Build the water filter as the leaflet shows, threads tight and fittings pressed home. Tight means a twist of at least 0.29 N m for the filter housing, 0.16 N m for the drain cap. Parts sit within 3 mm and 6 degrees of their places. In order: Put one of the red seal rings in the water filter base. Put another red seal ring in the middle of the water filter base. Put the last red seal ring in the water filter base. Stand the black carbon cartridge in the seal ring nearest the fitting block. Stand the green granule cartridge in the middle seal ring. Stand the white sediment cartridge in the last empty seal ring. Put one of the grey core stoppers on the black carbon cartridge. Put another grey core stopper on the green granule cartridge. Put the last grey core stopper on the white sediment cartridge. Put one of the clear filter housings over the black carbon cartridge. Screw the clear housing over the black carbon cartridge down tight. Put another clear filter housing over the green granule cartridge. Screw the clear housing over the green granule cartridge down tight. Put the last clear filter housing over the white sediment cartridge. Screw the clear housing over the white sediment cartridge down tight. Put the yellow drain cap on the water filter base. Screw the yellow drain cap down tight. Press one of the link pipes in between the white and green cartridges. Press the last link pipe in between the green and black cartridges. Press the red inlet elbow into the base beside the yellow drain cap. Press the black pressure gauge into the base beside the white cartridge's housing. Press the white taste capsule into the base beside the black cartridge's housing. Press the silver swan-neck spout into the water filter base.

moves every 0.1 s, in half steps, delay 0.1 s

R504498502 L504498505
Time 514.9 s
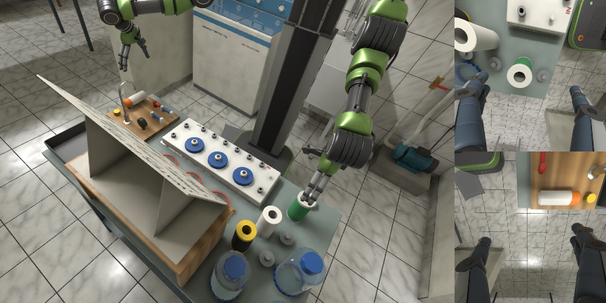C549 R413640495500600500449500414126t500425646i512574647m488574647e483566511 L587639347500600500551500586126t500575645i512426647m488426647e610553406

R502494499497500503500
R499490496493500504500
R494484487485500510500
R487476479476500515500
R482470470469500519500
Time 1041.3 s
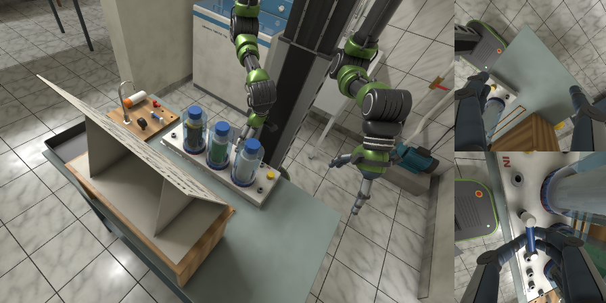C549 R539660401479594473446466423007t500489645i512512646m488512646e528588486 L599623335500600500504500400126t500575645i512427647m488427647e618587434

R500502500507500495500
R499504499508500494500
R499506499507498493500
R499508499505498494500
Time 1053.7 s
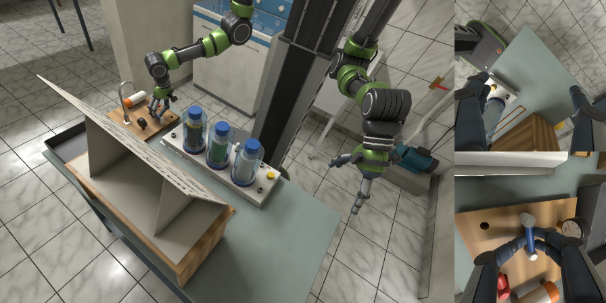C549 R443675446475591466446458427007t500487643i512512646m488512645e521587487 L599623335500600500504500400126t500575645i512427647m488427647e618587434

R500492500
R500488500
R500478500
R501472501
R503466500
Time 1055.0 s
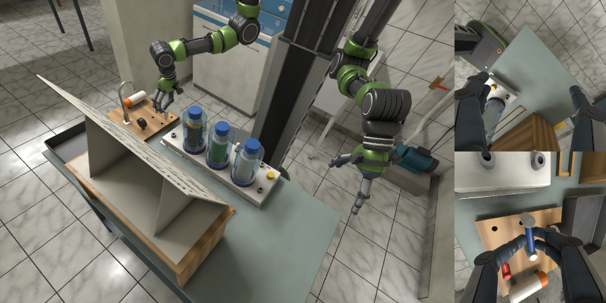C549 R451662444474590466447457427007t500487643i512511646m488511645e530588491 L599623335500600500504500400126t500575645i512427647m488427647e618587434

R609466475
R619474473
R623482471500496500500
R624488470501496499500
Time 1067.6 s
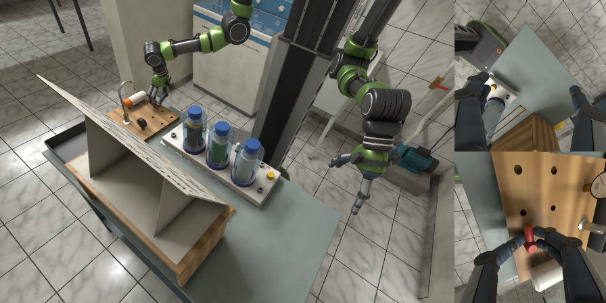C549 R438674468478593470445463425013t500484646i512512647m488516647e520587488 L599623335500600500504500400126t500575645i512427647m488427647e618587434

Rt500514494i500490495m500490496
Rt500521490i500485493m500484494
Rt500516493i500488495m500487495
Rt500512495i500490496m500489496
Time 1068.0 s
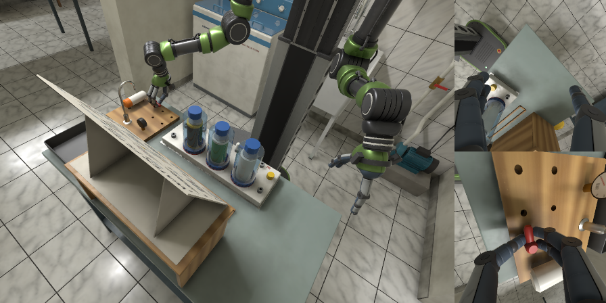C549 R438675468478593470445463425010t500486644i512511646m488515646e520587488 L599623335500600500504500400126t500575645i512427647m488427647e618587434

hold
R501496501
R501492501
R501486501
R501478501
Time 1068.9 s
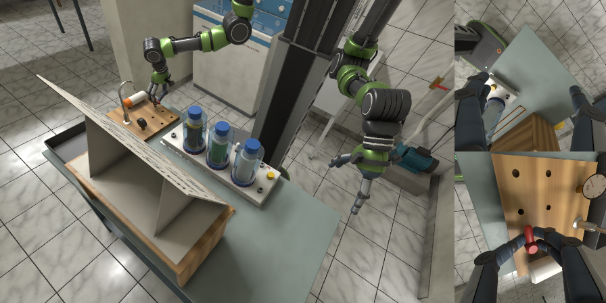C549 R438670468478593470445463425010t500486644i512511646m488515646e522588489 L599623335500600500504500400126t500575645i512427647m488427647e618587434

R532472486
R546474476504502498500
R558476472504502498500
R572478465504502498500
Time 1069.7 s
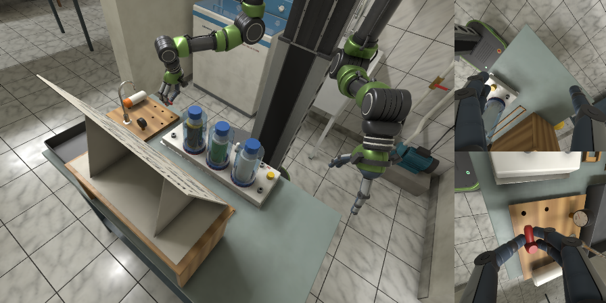C549 R456663458479594474443467425010t500486644i512511646m488515646e534588493 L599623335500600500504500400126t500575645i512427647m488427647e618587434

R618484444t500518492i500485494m500484494
R616486446501500496500
R618486447501498496500m500485494
R618486444500498494500
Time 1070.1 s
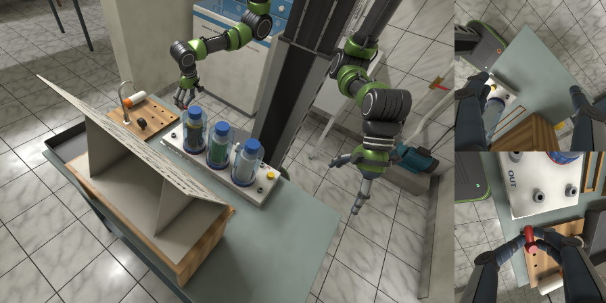C549 R474660449480595477441469425009t500486644i512511646m488515646e542586500 L599623335500600500504500400126t500575645i512427647m488427647e618587434

R619486443500498494500
R618488444501498493500
R616490446
R616490446501498493500
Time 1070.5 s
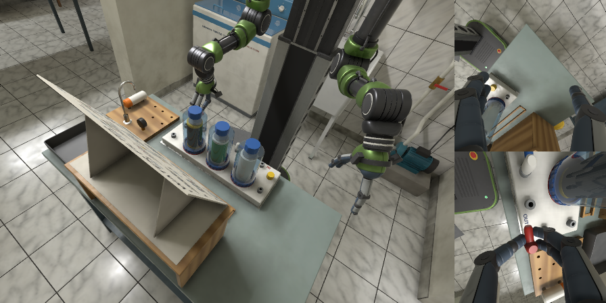C549 R492658440482596478441471424009t500486644i512511646m488515646e542585508 L599623335500600500504500400126t500575645i512427647m488427647e618587434

R615490445
R616490443501498493500
R616490440501498493500
R614490439501498493500
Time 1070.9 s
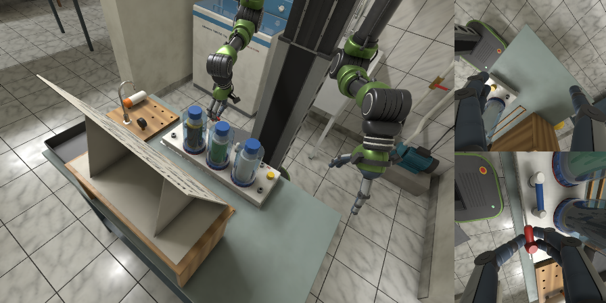C549 R510657432484596479441473424009t500486644i512511646m488515646e536585512 L599623335500600500504500400126t500575645i512427647m488427647e618587434

R614490436501498493500
R611490433503498494500
R611492431503498494500
R611494428
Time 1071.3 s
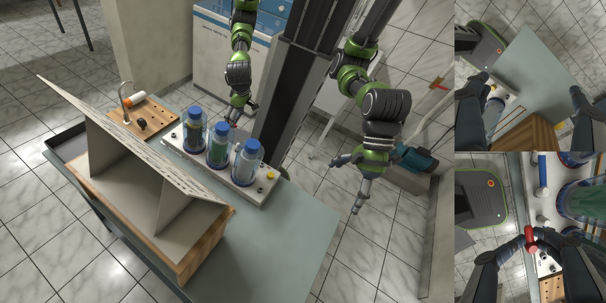C549 R527655422486597480441476423009t500486644i512511646m488515646e529586506 L599623335500600500504500400126t500575645i512427647m488427647e618587434

R609496424
R606498421
R601502418
R589504416
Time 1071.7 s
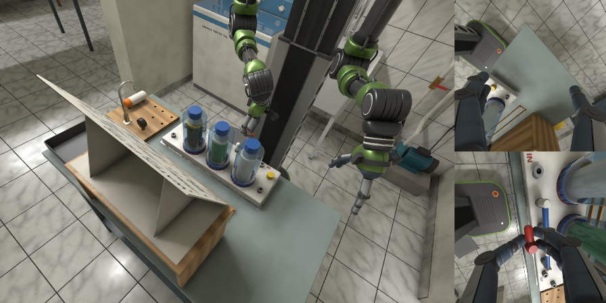C549 R544655410487597481442477422009t500486644i512511646m488515646e527588494 L599623335500600500504500400126t500575645i512427647m488427647e618587434

R572508417497500500500
R554510422496500502500
R539512430
R525514439494500503500
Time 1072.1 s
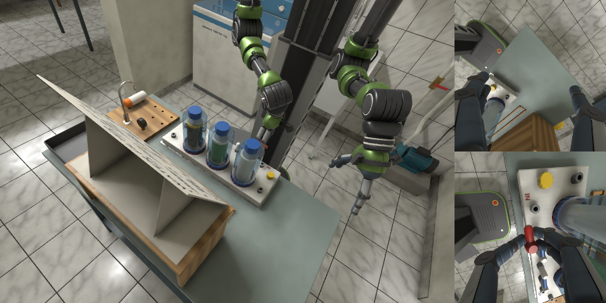C549 R555657397487597480442476422009t500486644i512511646m488515646e531587479 L599623335500600500504500400126t500575645i512427647m488427647e618587434

R517514448
R513514455496500504500t500513494i500488495m500487495
R511512464t500511496i500490496m500489496
R509508473497500503500
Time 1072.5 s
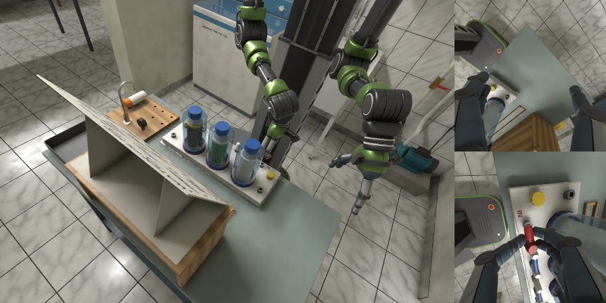C549 R558659388485596478442473423009t500486644i512511646m488515646e533585470 L599623335500600500504500400126t500575645i512427647m488427647e618587434

R505506483
Rt500512495
hold
hold
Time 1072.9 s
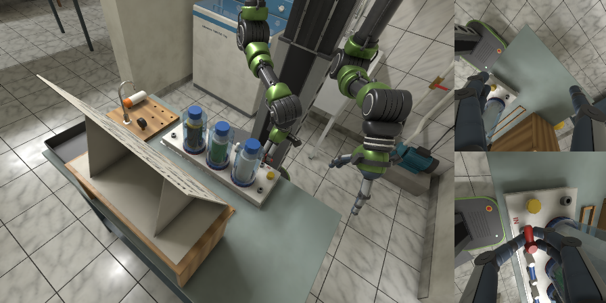C549 R559660385484596477442472423010t500486645i512511646m488514646e535584466 L599623335500600500504500400126t500575645i512427647m488427647e618587434

hold
R500502503497498500500
R501504501496498499500
R501510501494498497500
R501512501
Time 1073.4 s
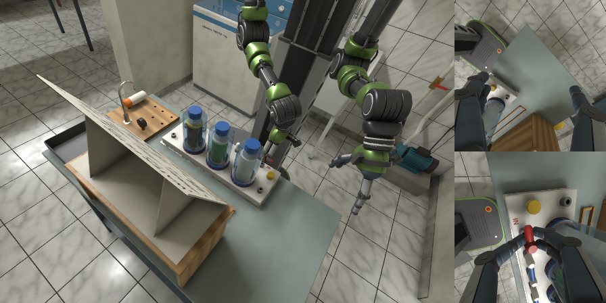C549 R559661385484596476443471423010t500486645i512511646m488514646e535584466 L599623335500600500504500400126t500575645i512427647m488427647e618587434

R500514503
R500514503
R497514503
R499514501
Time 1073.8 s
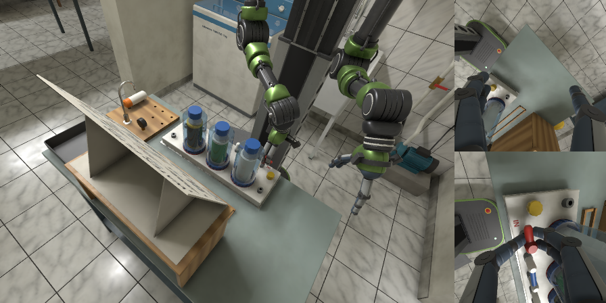C549 R559663385485596475443471423010t500486645i512511646m488514646e534585467 L599623335500600500504500400126t500575645i512427647m488427647e618587434

R499510501
R500508503
hold
hold
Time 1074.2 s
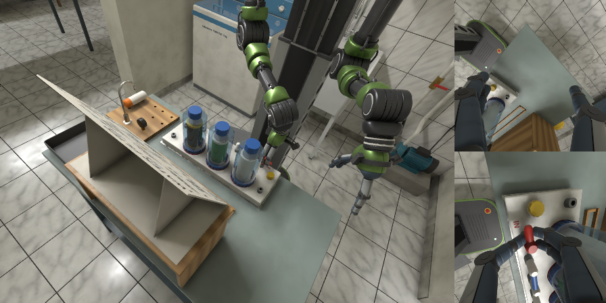C549 R559665385485596475443471423009t500486645i512511646m488514646e535584466 L599623335500600500504500400126t500575645i512427647m488427647e618587434

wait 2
R499500501
R499502501
R499504501
R500508503
R500510503
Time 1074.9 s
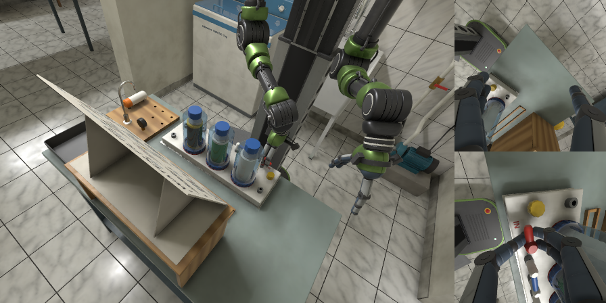C549 R559665385485596474443471423009t500486645i512511646m488514646e535584466 L599623335500600500504500400126t500575645i512427647m488427647e618587434

R499510501
R499512501t500513494i500489495m500488495
R499512501t500515493i500487494m500486494
Rt500517492i500486493m500485493
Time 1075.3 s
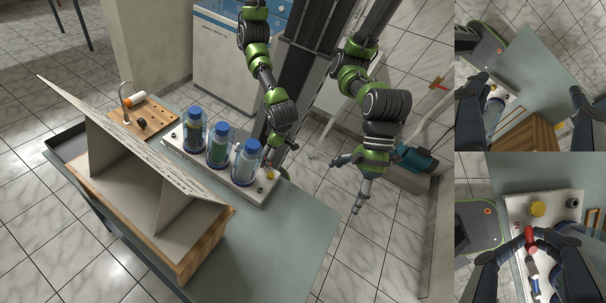C549 R559666385485595474443470423009t500486644i512511646m488514646e535584465 L599623335500600500504500400126t500575645i512427647m488427647e618587434

hold
Rt500516493
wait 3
R499506501
R499504501
R499502501
R499500501
R499498501
R499496501
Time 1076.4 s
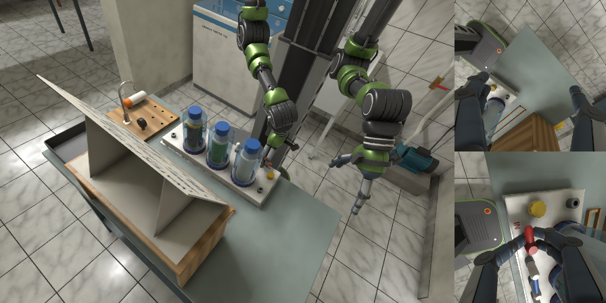C549 R559666385485596474443471423009t500487644i512511645m488514645e535584465 L599623335500600500504500400126t500575645i512427647m488427647e618587434

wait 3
Rt500513495i500489496m500488496
Rt500504499i500496499m500496499
Rt500499500i500501500m500501500
Rt500498500i500502500m500502500
Rt500497500i500503500m500503500
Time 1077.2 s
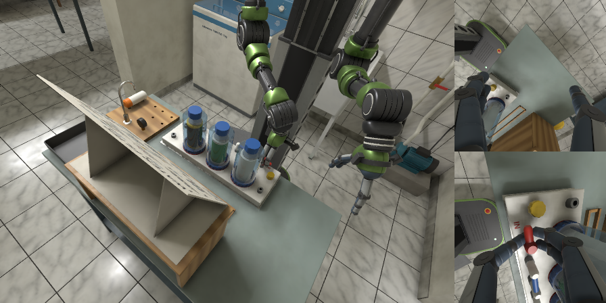C549 R559666385485596475443471423012t500484645i512512646m488515646e535584466 L599623335500600500504500400126t500575645i512427647m488427647e618587434

Rt500497500i500504500m500504500
Rt500490500i500512500m500508500
Ri500511501m500508501
Rt500493501i500509501
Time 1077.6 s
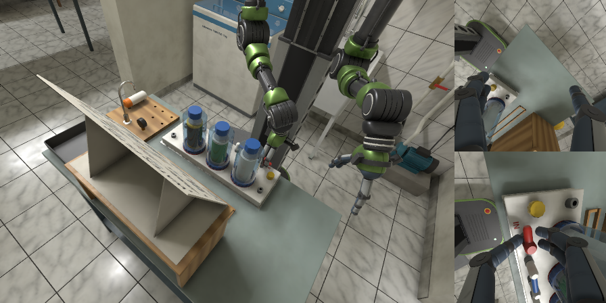C549 R559666385485596474443471423025t500477645i512519646m488521646e535584466 L599623335500600500504500400126t500575645i512427647m488427647e618587434

hold
Rm500502500
hold
Ri500501500m500501500
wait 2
R502492504
R502486507
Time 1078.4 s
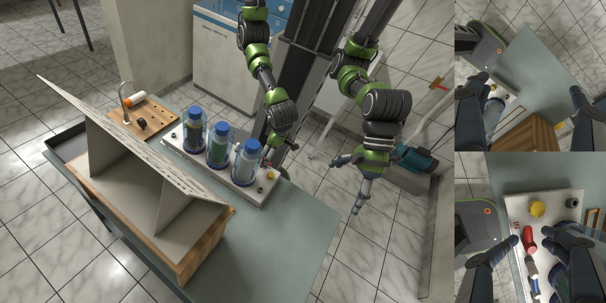C549 R559666385485596474443471423036t500473646i512526647m488526646e535584466 L599623335500600500504500400126t500575645i512427647m488427647e618587434

R503476508
R503468511
R501466517
R497468524497498500500
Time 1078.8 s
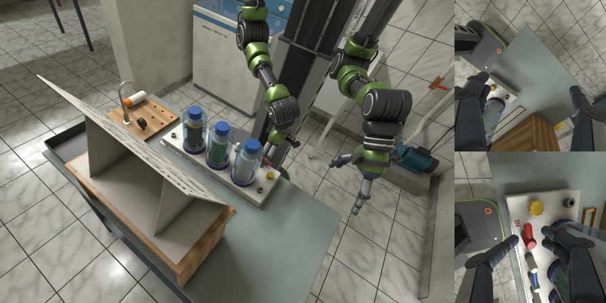C549 R560662385485595474443471423036t500473646i512526647m488526646e534585467 L599623335500600500504500400126t500575645i512427647m488427647e618587434

R489474533
R480478544496498502500
R466482556
R454484563497500503500
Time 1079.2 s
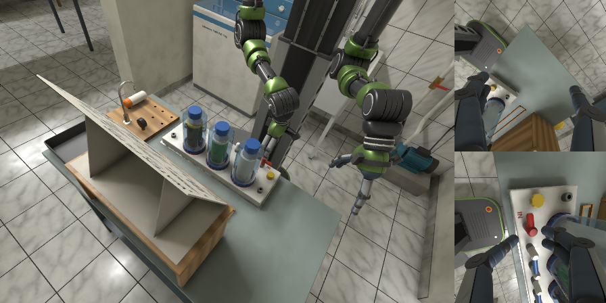C549 R558658390485595473444469423036t500473646i512526647m488526646e533586473 L599623335500600500504500400126t500575645i512427647m488427647e618587434

R436488571497500503500
R422490578497500503500t500499500i500501500m500501500
R411492584497500503500
R404492586499500504500
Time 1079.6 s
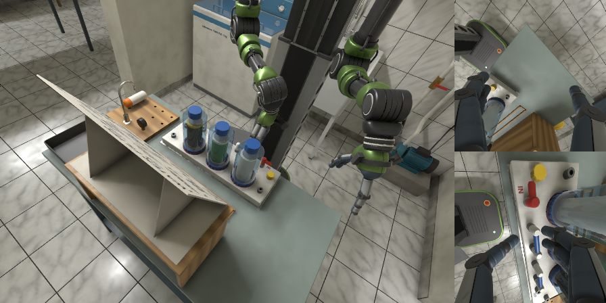C549 R548656401484595471444468424037t500472646i512526647m488526646e529588485 L599623335500600500504500400126t500575645i512427647m488427647e618587434

R401494586499500504500
R398496583499500504500i500501500m500501500
R397496582499500504500
R394498579500500506500
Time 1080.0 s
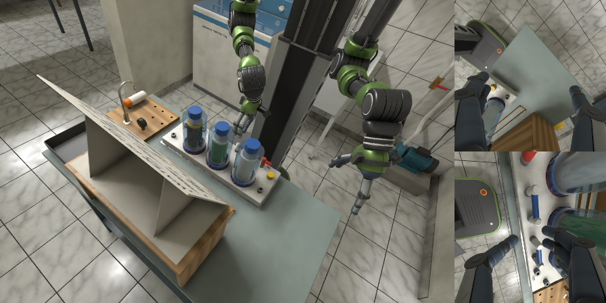C549 R532655414483594471445466424038t500472646i512527647m488527646e527587501 L599623335500600500504500400126t500575645i512427647m488427647e618587434

R393498576500502506500
R392500572500502506500t500499500
R389502567500502506500
R386502561502502507500
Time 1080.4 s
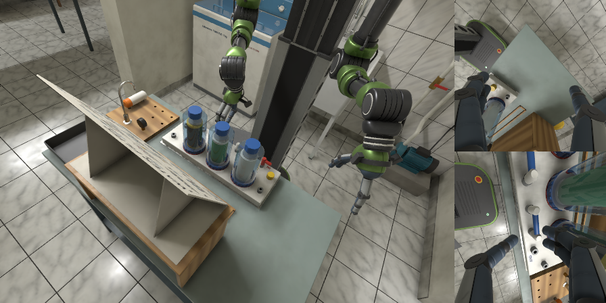C549 R515655425481594471445465424039t500471646i512527647m488527646e531585512 L599623335500600500504500400126t500575645i512427647m488427647e618587434

R382502553
R379502544503502506500i500501500m500501500
R376504533
R371504521504502504500
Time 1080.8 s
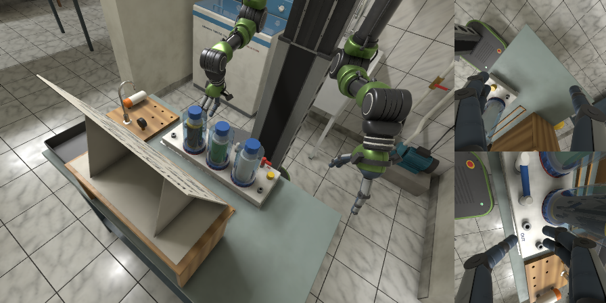C549 R497656434479594471445465424040t500471646i512528647m488528646e539585512 L599623335500600500504500400126t500575645i512427647m488427647e618587434

R367506507506500503500
R365508497507500501500t500499500i500501500m500501500
R365508486508500500500
R364508480510500498500
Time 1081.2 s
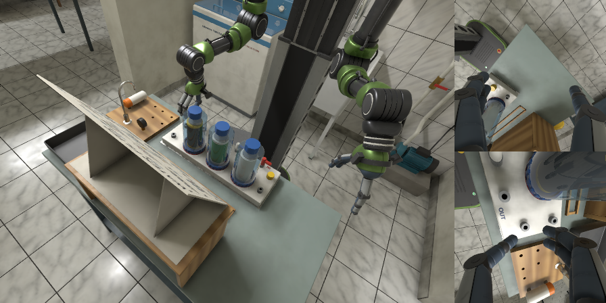C549 R477657435479594474446466423041t500470646i512528647m488528646e537587501 L599623335500600500504500400126t500575645i512427647m488427647e618587434

R367508474511498497500
R371508473512498495500
R377510472514498494500
R384510473515500489500
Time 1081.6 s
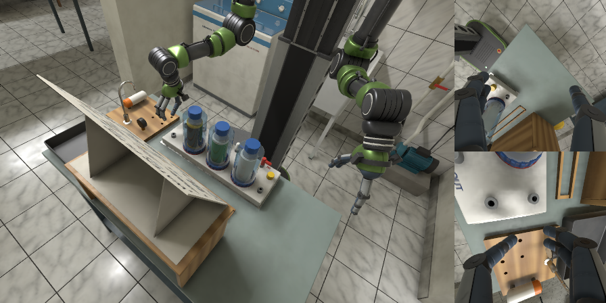C549 R456659431482596479446472421042t500470646i512529647m488529646e523588486 L599623335500600500504500400126t500575645i512427647m488427647e618587434

R395512476518500486500
R408512479519502485500t500499500i500501500m500501500
R424516488520502483500
R439518499520504481500
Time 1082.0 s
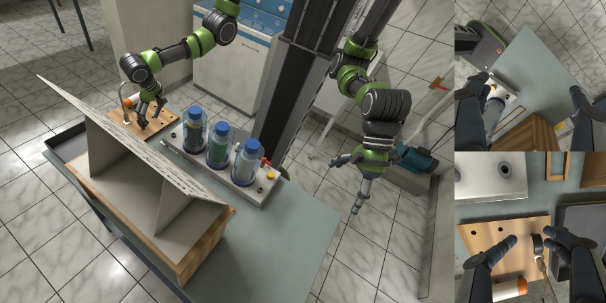C549 R440661427489599488444484419042t500470646i512529647m488529646e505583472 L599623335500600500504500400126t500575645i512427647m488427647e618587434

R455522508519504482500
R470524513516504485500
R482526514512502489500
R489524512
